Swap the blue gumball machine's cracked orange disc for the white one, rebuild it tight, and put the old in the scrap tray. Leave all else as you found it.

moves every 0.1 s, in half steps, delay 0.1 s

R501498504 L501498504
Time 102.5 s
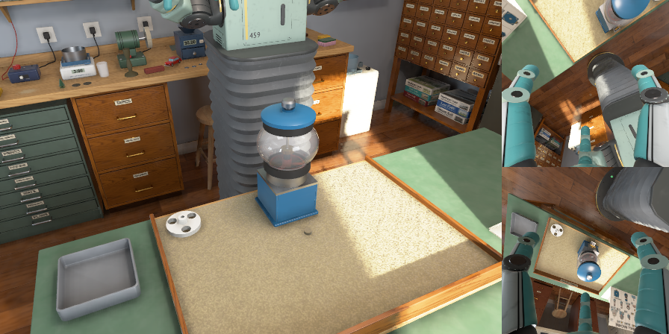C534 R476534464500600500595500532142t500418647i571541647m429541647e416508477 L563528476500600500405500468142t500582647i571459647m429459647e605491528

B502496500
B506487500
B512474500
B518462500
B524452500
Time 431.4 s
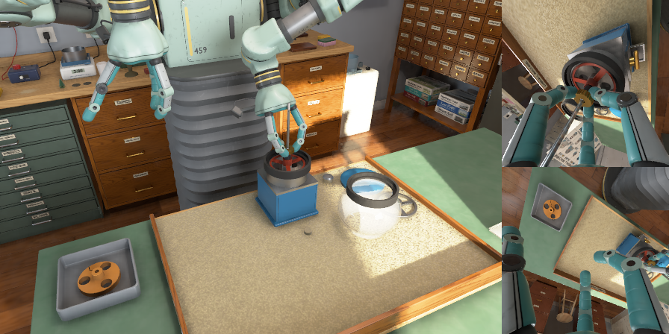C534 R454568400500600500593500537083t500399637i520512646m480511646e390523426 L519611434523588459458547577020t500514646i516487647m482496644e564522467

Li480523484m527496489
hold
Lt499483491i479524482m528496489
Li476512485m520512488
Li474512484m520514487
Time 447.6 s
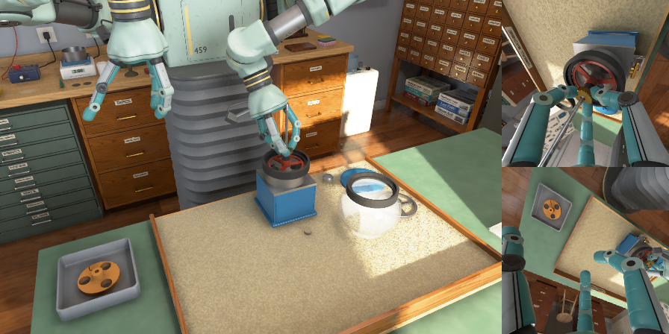C534 R454568400500600500593500537083t500399637i520512646m480511646e390523426 L517610433536588469434547558017t500516646i516489647m486496644e557524463

hold
Lt500483491
Lm521506489
hold
hold
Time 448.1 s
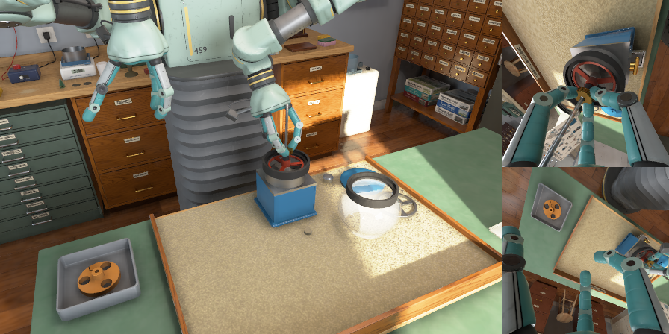C534 R454568400500600500593500537083t500399637i520512646m480511646e390523426 L518610433531588464442547567017t500515645i515488647m485497643e559523464

Lt500486492i480515486m519505490
L500496503t500497497i492508494m507498497
Lt500511500i506500499m494491502
Lt500515501i511497500m488489503
L499498504500498500500t500516502i512496501m487488503
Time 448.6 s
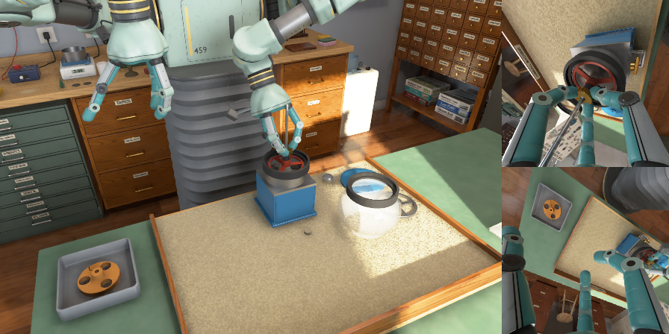C534 R454568400500600500593500537083t500399637i520512646m480511646e390523426 L518610433531588464442547567019t500517645i516488646m484496644e559523464

L497500506500494500500t500508501m491492502
L497504506500490500500t500502500i503499500m497497500
L496504504500486500500t500499500
L496504504500486500500i499500500m501501500
L496502507500486500500
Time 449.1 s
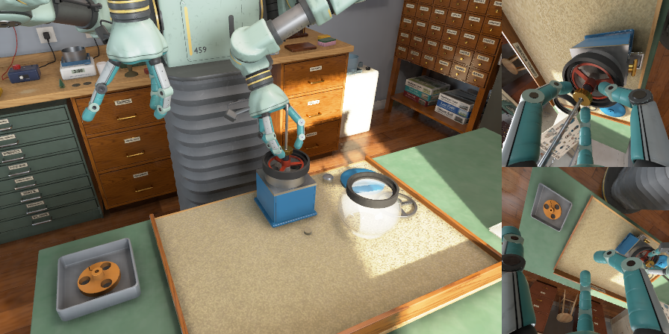C534 R454568400500600500593500537083t500399637i520512646m480511646e390523426 L517610433532588465440547564046t500531646i527485646m473484646e558524463

L496502507500486500500
L496502507500488500500
hold
hold
hold
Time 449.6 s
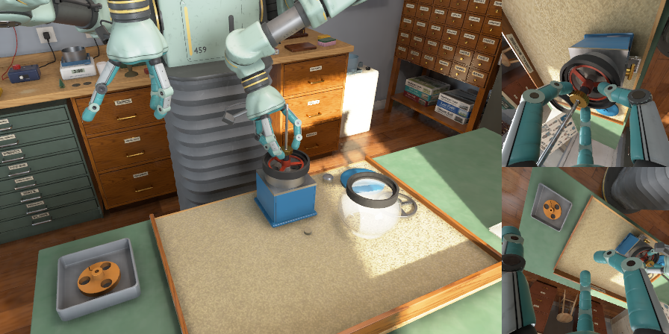C534 R454568400500600500593500537083t500399637i520512646m480511646e390523426 L516611434535588468435547559045t500530647i526485647m474485647e555525462

Li492505500m508505500
Li493504502m507504502
Li493504501m507504501
Li493504501m508504500
Li493504501m509505499
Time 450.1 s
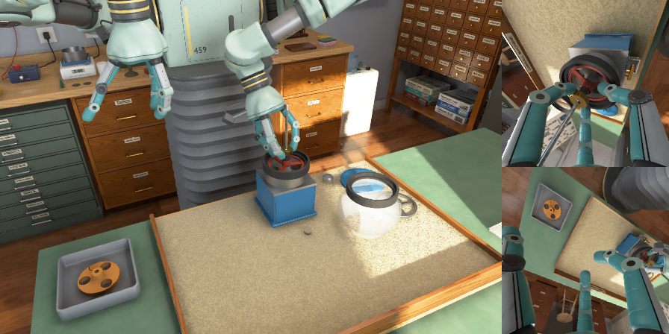C534 R454568400500600500593500537083t500399637i520512646m480511646e390523426 L516611434535588469434547559037t500530647i522487648m479488648e555525462

hold
Li490504499m510505498
Lm511505497
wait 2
L501500504501510501500
L503500506501520501500
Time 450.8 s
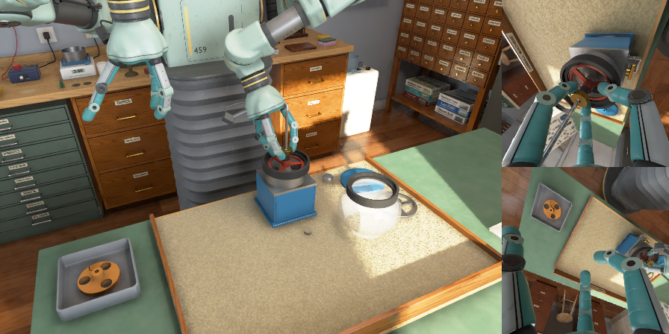C534 R454568400500600500593500537083t500399637i520512646m480511646e390523426 L516611434536588468434548559034t500530647i521490652m481490650e555525462

L504500507501528501500
L504502507500532500500
L504502507500534500500
L504502507500534500500
L504502504500526500500
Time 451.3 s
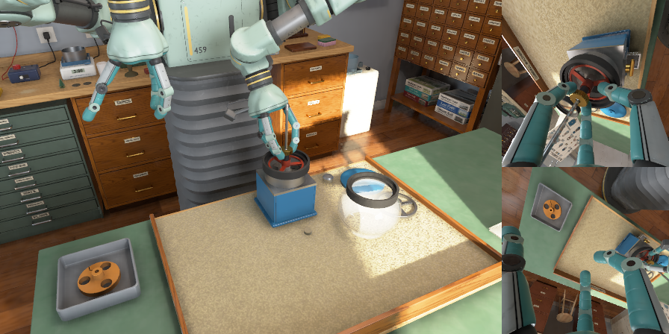C534 R454568400500600500593500537083t500399637i520512646m480511646e390523426 L516611435530588463444547568034t500530647i521488652m482491650e558523464

hold
L501500504
hold
hold
hold
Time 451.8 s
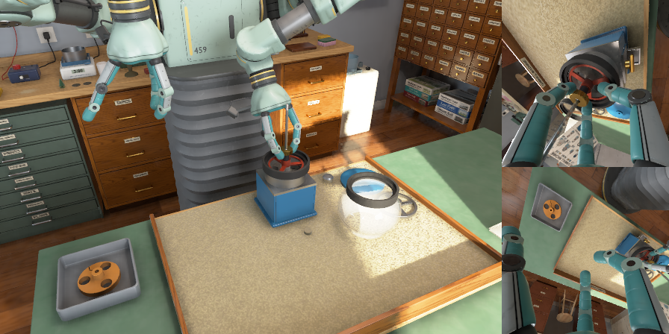C534 R454568400500600500593500537083t500399637i520512646m480511646e390523426 L517611435526588460453547574033t500530647i521487652m482493649e561523465

L501500504501510501500
L503500506500520503500
L504500507500528503500
L504500507500530500500
L503500506500524500500
L501500504
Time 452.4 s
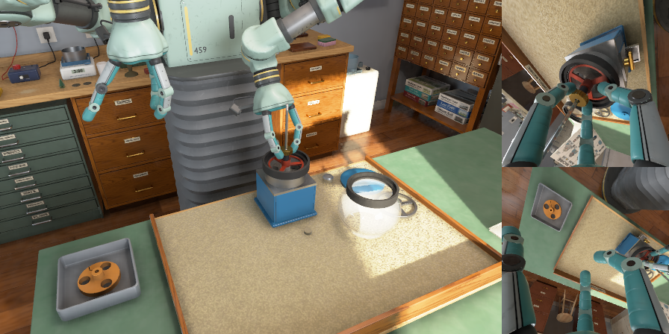C534 R454568400500600500593500537083t500399637i520512646m480511646e390523426 L517611435521588458461547579033t500530647i521486652m483494649e564522467

hold
hold
hold
L501498504500510500500
L501498504500520500500
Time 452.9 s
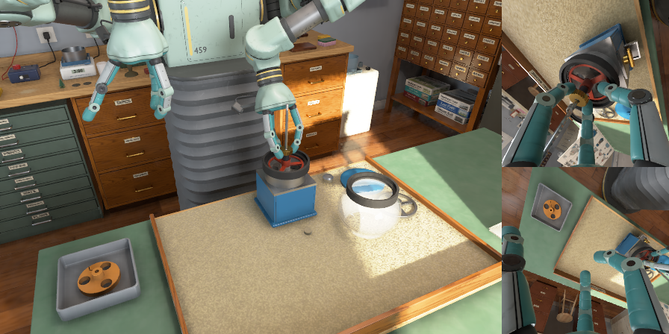C534 R454568400500600500593500537083t500399637i520512646m480511646e390523426 L517611435518588456466547581033t500530647i521486652m483495649e565522468

L504498504500530500500
L504500504500532500500
hold
hold
L500498503501506501500
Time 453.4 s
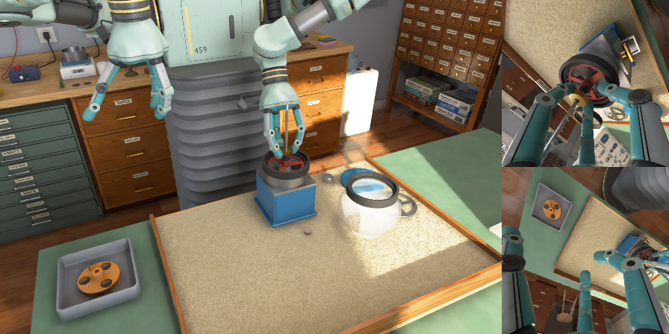C534 R454568400500600500593500537083t500399637i520512646m480511646e390523426 L518611435511588454479547586033t500530647i521485653m484496648e569522470

hold
hold
hold
L500500503499500501500i493506498m506499499
Li498502499m502500500
Lt500501500i501500500m499499500
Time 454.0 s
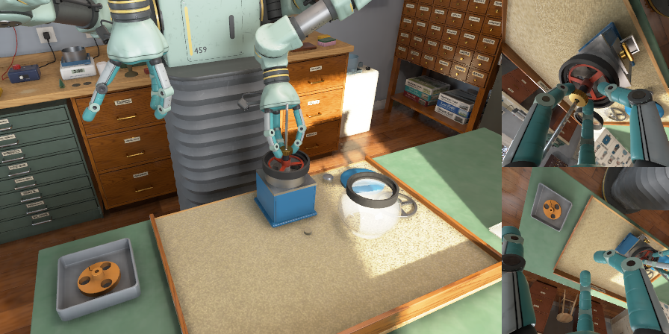C534 R454568400500600500593500537083t500399637i520512646m480511646e390523426 L518611435510588454481547586033t500530647i521485653m484497648e570522471

L500498503t500503500i502499500m498499500
L500486503t500504500i503498499m497498499
L500470503t500505500i504498499m497497500
L500442503t500506500i508497496m488489499
L500422503t500503500i506499496m491490499
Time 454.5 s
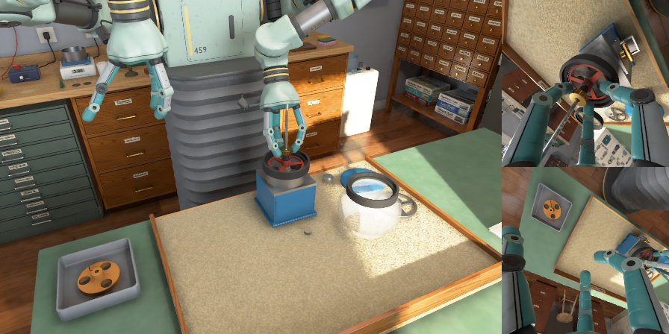C534 R454568400500600500593500537083t500399637i520512646m480511646e390523426 L518610435510588454480547586040t500534647i524483652m481495648e571521472

L500418503t500499500i502501496m494492499
L500430503t500495500i499502498m499497499
L500454503t500493500
Li498502499
hold
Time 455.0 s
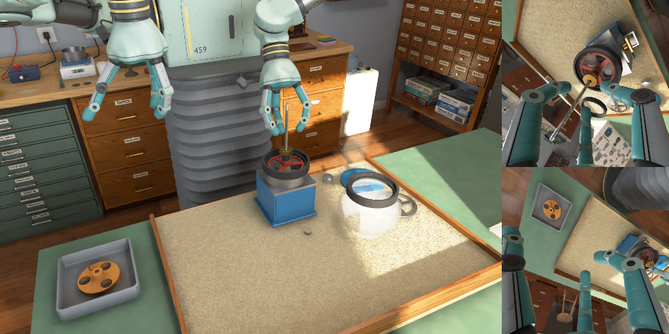C534 R454568400500600500593500537083t500399637i520512646m480511646e390523426 L517597435510588454480547586048t500533647i528483647m473485647e572512477

hold
Lm501499500
L501496504
L501494504t500504500i503498500m497498500
L500480503t500513500i511494500m489494500
L500460503t500520500i518490500m482490500
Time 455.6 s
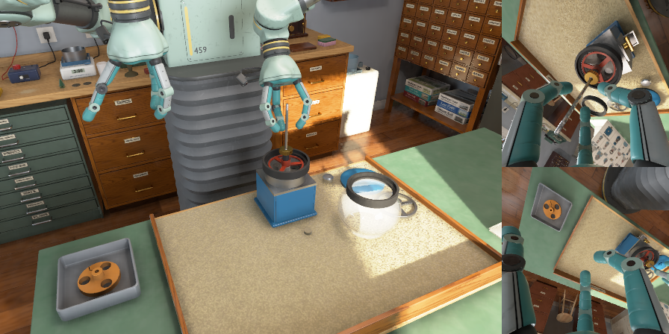C534 R454568400500600500593500537083t500399637i520512646m480511646e390523426 L518596435510588454480547586046t500531647i527484647m473484647e572511478

L500430500t500525500i522487500m478487500
L501404501t500526500i524486500m476486500
L506396500501494499500t500525500i524486500m476486500
L514402497503484500500t500523499i524486498m476486498
L527432491508464503500t500521496i520489495m480489495
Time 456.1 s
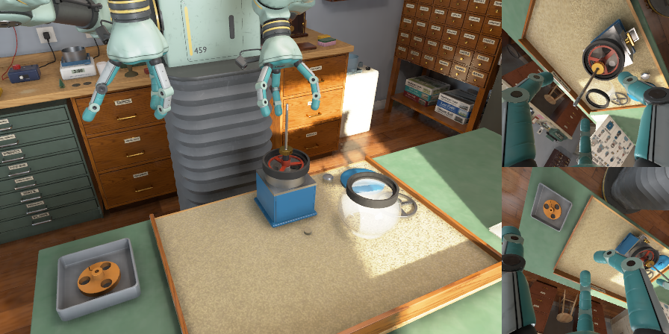C534 R454568400500600500593500537083t500399637i520512646m480511646e390523426 L518583435510588454480547586116t500567647i557467648m443467648e572503483

L541466482511444506500
L557504473517422509500t500509497
L570532466520404512500
L580552459518392516500t500501499
L584560458517386517500
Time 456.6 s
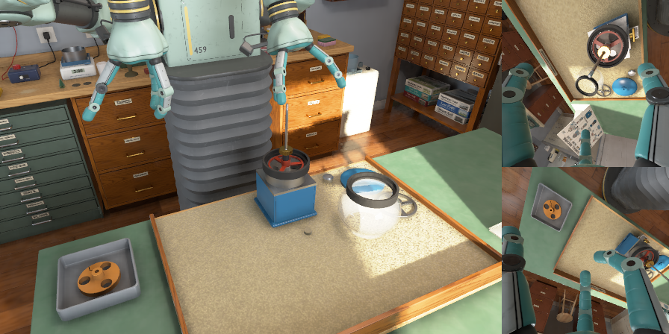C534 R454568400500600500593500537083t500399637i520512646m480511646e390523426 L526577432522592468448539576142t500589643i577456643m423456643e571500484

L587568458514384520500
L588570459511384523500
L588570459507384524500
L590568455501384524500
L591574451497382523500
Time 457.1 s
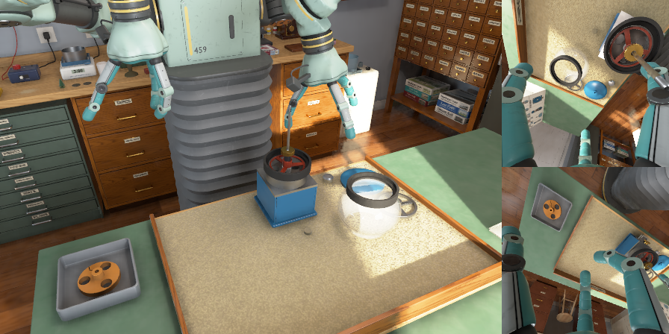C534 R454567400500600500593500537083t500399637i520512646m480511646e390523426 L542590425521598496405522521142t500592641i577456643m423456643e574513478

L590576449493380521500t500496502
L583572459491386520500t500499501
L575560469488394520500
L563546478488414514500
L548536487490436510500
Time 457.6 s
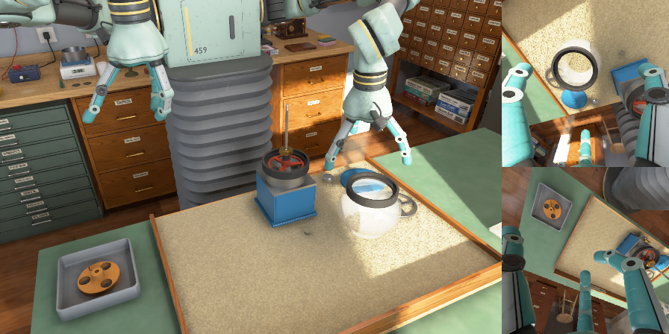C534 R454568399500600500593500537083t500399637i520512646m480511646e390523426 L558604415505600504415507447142t500588643i577456643m423456643e582529477

L531522492494462506500
hold
hold
L500500500497498500500
hold
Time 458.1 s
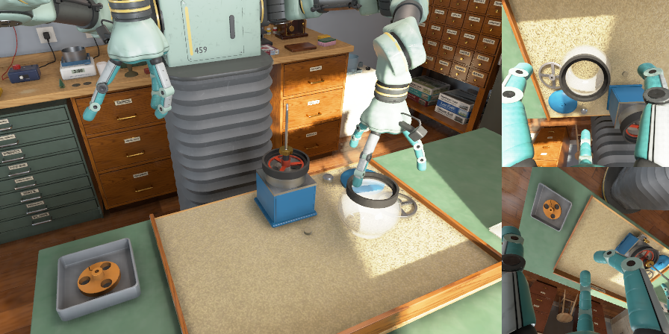C534 R454568400500600500593500537083t500399637i520512646m480511646e390523426 L564609413500600501434500425142t500588643i577456643m423456643e585535479

hold
L499496504500500500500
hold
hold
L500512503
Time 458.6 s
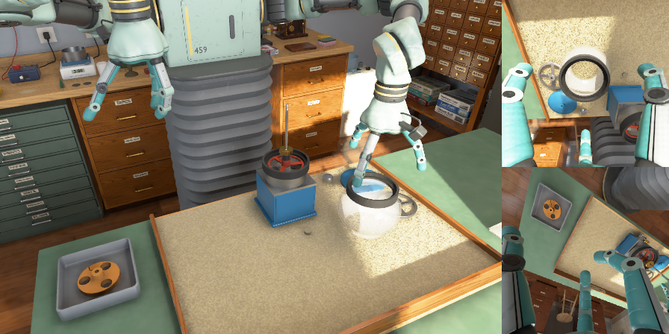C534 R454568400500600500593500537083t500399637i520512646m480511646e390523426 L564609413500600500434500425142t500588643i577456643m423456643e585535479

L501532504
L501564507
L504588507
L503604506
L501606504
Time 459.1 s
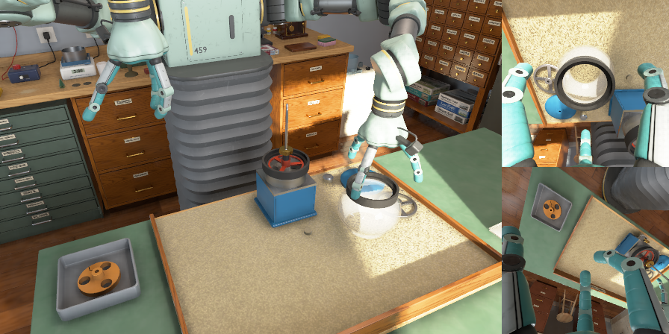C534 R454568400500600500593500537083t500399637i520512646m480511646e390523426 L564619413500600500434500425142t500588643i577456643m423456643e585540479

L499590501
L497570503
L497548503
L497534503
hold
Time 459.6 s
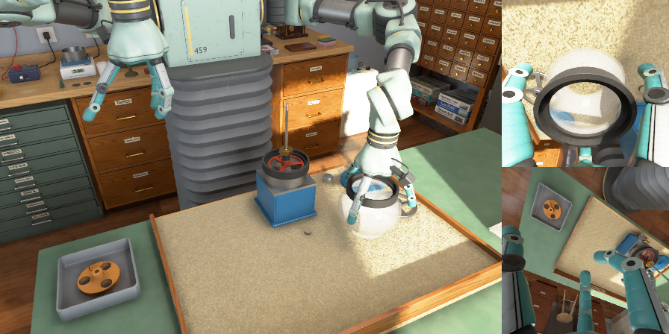C534 R454568400500600500593500537083t500399637i520512646m480511646e390523426 L564635413500600500434500425142t500588643i577456643m423456643e584550477

hold
hold
L500500503
L500498503
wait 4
L499496504
hold
hold
hold
Lt500496502i497501502m503501502
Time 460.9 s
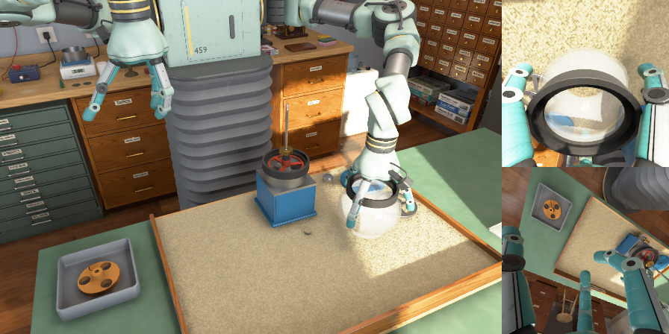C534 R454568400500600500593500537083t500399637i520512646m480511646e390523426 L564637413500600500434500425142t500588643i577456643m423456643e584552477

Lt500488504i490505504m509505504
Lt500488503m510505504
Li491505502m509505502
Li490506501m510506501
Li490506500m510506500
Lt500503500i499501501m501501501
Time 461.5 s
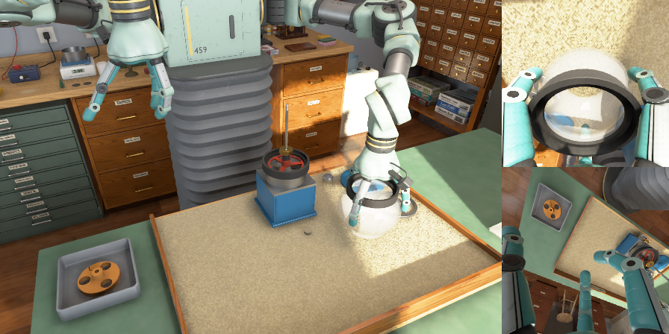C534 R454568400500600500593500537083t500399637i520512646m480511646e390523426 L564637413500600500434500425135t500576647i565462646m435462646e584552477

Lt500496503i485508504m515507504
Lt500484505i469517504m531517504
Lt500474505i457524500m542524500
hold
Lm541522499
L499490501
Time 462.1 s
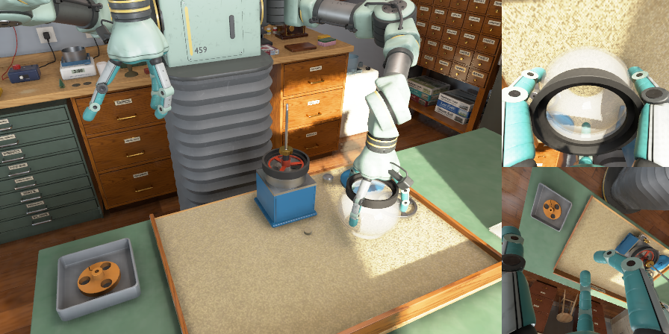C534 R454568400500600500593500537083t500399637i520512646m480511646e390523426 L564637413500600500434500425131t500576648i563465647m437465647e584552477

L499478501
L499460501
L500442503
L499438504
L499442504
L499458504
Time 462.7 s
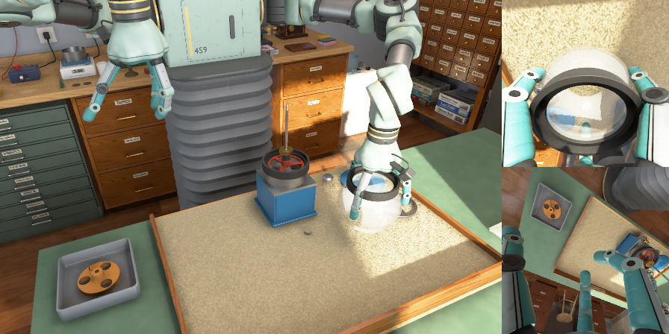C534 R454568400500600500593500537083t500399637i520512646m480511646e390523426 L564630413500600500434500425131t500576648i563465647m437465647e585548477

hold
L500488503
hold
hold
L500482503
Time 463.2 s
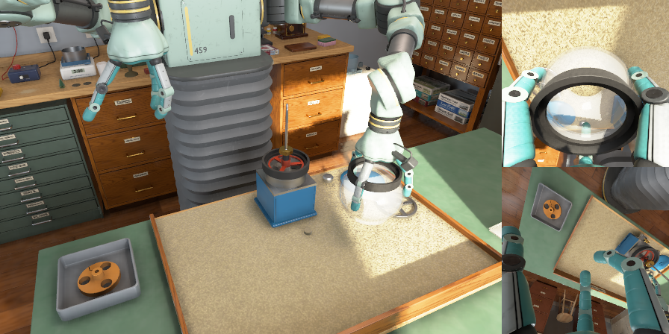C534 R454568400500600500593500537083t500399637i520512646m480511646e390523426 L564626413500600500434500425131t500576648i563465647m437465647e585545478

L500466503
L500438503
L499412501
L499384501
L497366503
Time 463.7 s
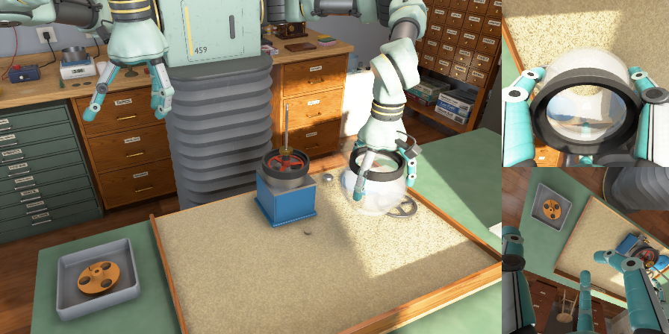C534 R454568400500600500593500537083t500399637i520512646m480511646e390523426 L564617413500600500434500425131t500576648i563465647m437465647e586541479

L497356506
L496352507
L491352508500498500500
L486352508
L473354515500496500500
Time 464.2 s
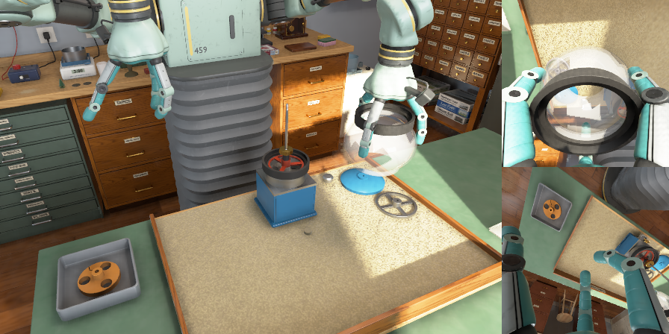C534 R454568400500600500593500537083t500399637i520512646m480511646e390523426 L563590414500600500434500425131t500576648i563465647m437465647e584525481

L461356521500494500500
L442366529500492500500
L424382534500490500500
L406412541500486500500
L392440546500484500500
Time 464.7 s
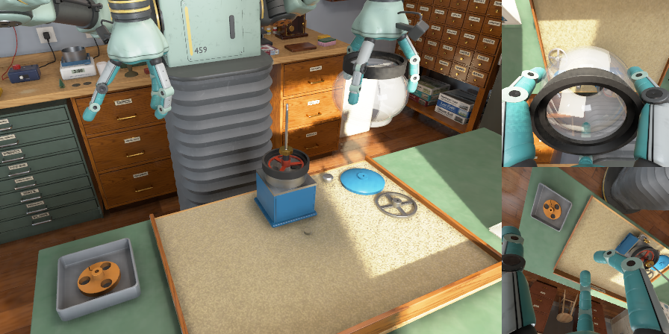C534 R454568400500600500593500537083t500399637i520512646m480511646e390523426 L554565418500600500438500422131t500576648i563465647m437465647e579510485

L380470552503482500500
L375488555500482500500
L376504556500482500500
L382516553500484500500
L403534547501486501500
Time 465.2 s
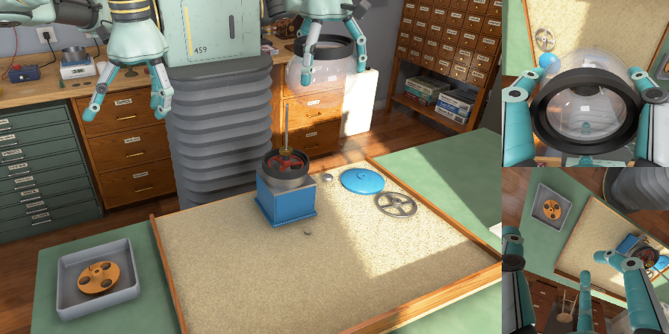C534 R454568400500600500593500537083t500399637i520512646m480511646e390523426 L531560427501600500447500415131t500576648i563465647m437465647e574504484

L426550536501490501500
L453562523
L474566514
L487566507
L494566503i458522499m542521499
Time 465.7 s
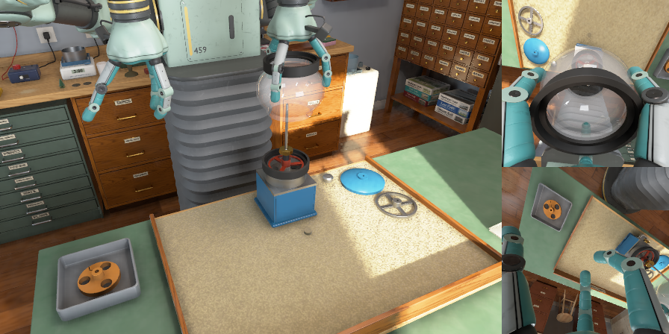C534 R454568400500600500593500537083t500399637i520512646m480511646e390523426 L519571432500600500452501412131t500576648i563465647m437465647e572508479

L497566503
L497566503
L500566503
L499566501
L500564503
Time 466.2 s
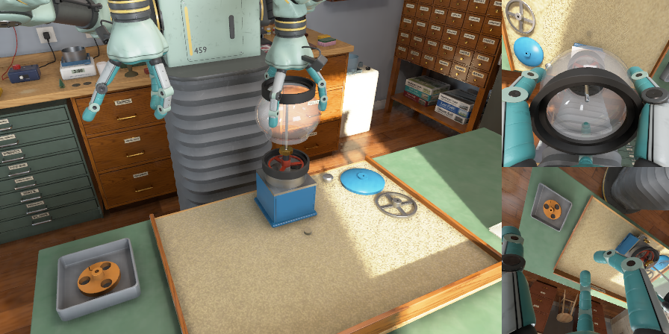C534 R454568400500600500593500537083t500399637i520512646m480511646e390523426 L518585432500600501452501412131t500576648i563465647m437465647e573516476

L499562504
L499550504
L499536504
L499524504
L500516503
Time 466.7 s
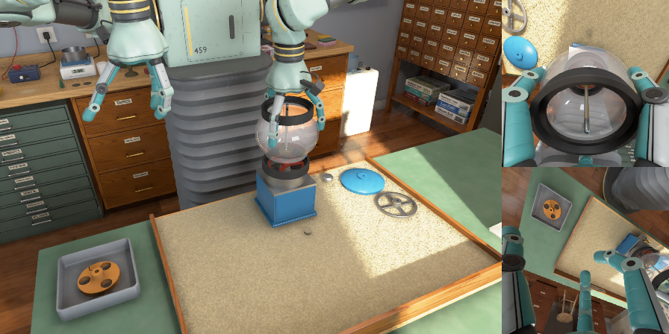C534 R454568400500600500593500537083t500399637i520512646m480511646e390523426 L518595432500600501452500412131t500576648i563465647m437465647e574524473

L501510504
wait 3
L500496503
hold
hold
L499498504
hold
L499502504
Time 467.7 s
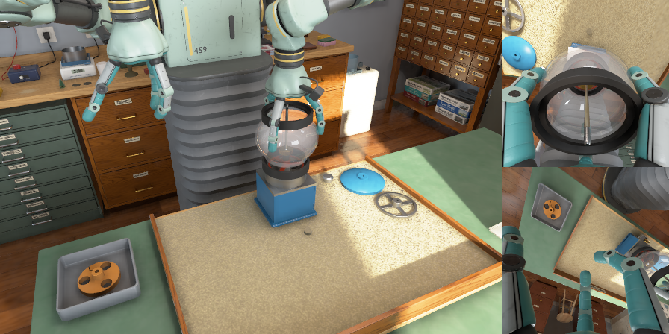C534 R454568400500600500593500537083t500399637i520512646m480511646e390523426 L518598432500600500452500412131t500576648i563465647m437465647e574525473

L500506503
L500510503
L501514504
L501512504
L500510503
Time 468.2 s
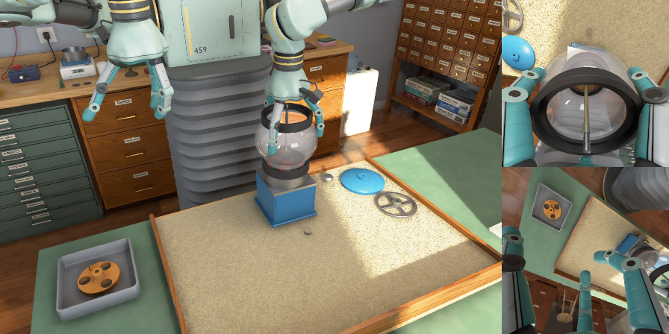C534 R454568400500600500593500537083t500399637i520512646m480511646e390523426 L518600432500600501452500412131t500576648i563465647m437465647e574526472

L501506501
L500504500
L500502500
L500502503
hold
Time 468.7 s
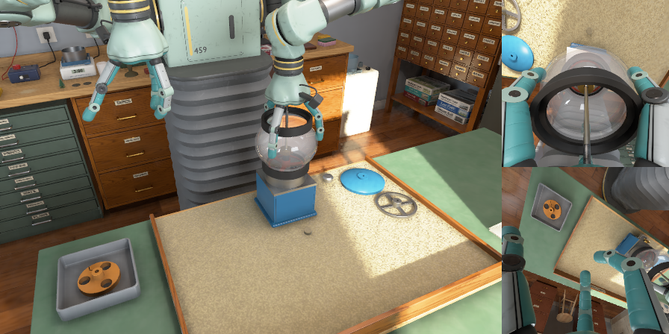C534 R454568400500600500593500537083t500399637i520512646m480511646e390523426 L518602432500600501452500412131t500576648i563465647m437465647e574528472

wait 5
L501498504
hold
hold
L500500503500498500500t500488503i478511503m521511503
Lt500499500i500500501m500500501
L501500504t500501500i501499500m499499500
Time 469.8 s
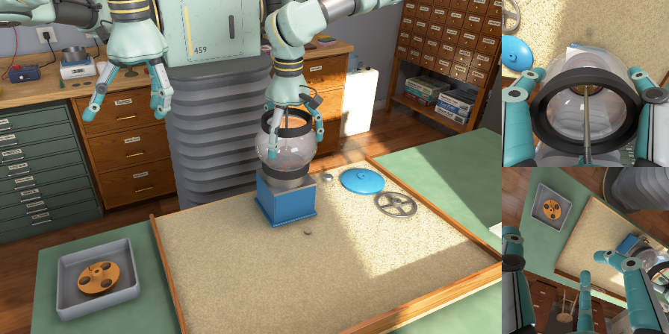C534 R454568400500600500593500537083t500399637i520512646m480511646e390523426 L518602432500600500452500412132t500577648i564465647m437465647e574528472

L501500504t500503500i502499500m498499500
Lt500504500i502499500m497499500
L500498503t500507498i507495499m492495499
L500488503t500514493i512492495m488492495
L500474503t500512492i510493495m490493495
L500452503t500510492
L500430503t500500499m497498498
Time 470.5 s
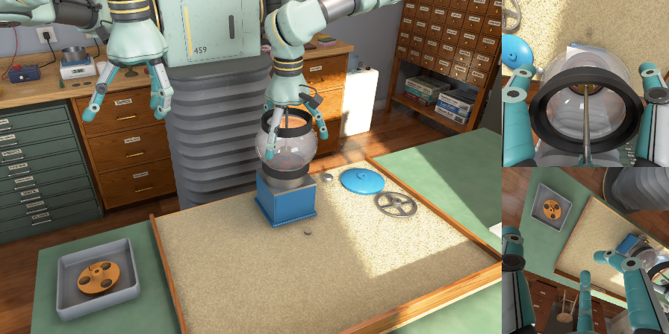C534 R454568400500600500593500537083t500399637i520512646m480511646e390523426 L518601433500600500453500412142t500592642i576457644m424457644e574528472

L499408504t500497502i501499499
L500392506t500495503
L501386504
L501392504m500500499
L503412503
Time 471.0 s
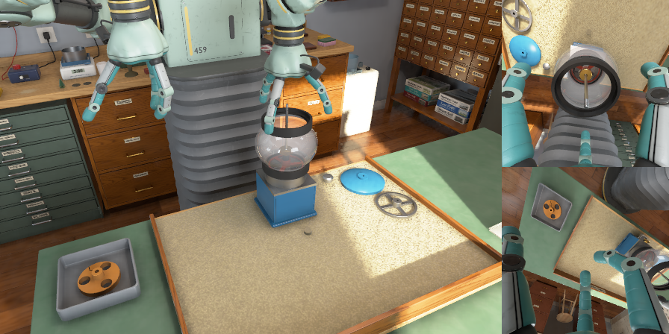C534 R454568400500600500593500537083t500399637i520512646m480511646e390523426 L517585433500600500453500412142t500591641i578455642m422455642e573518475

L501436501
L501462501
L500480503
hold
hold
